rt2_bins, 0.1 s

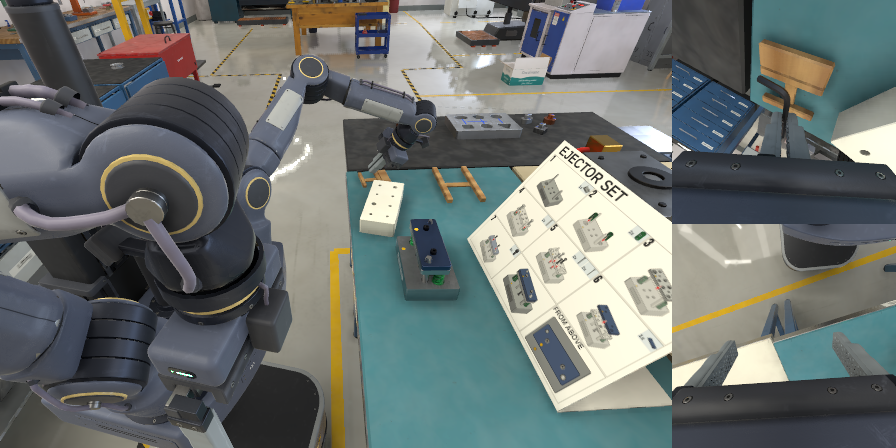R 302 -241 281, 0 0 -100, 0 100 0, 110. L 309 572 55, -58 13 -81, 36 -85 -40, 5. Base. Camera 424 -384 589, -19 76 -62, 97 22 -2

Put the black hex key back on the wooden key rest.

0 128 128 128 128 128 128 0 128 128 124 128 128 128 255 128 128 128
